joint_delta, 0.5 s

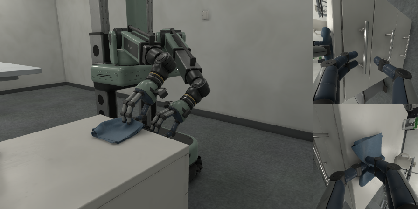R joints 21 77 12 -49 -65 85, 447 -505 626, 2 -74 -67, 1 -67 74, 0, tips 0 -6 143, 12 7 145, -12 7 145. L joints -38 71 195 61 -58 -85, 464 -390 551, -17 -81 -56, 0 57 -82, 35, tips 0 27 146, 12 -26 147, -12 -25 147. Torso joints 377. Camera 968 -923 857, -67 70 -26, 73 69 -2

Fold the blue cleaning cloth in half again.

R583574524737433300500t500518489i500484493m500484492 L469485524510533501499t500500500i500500500m500500501
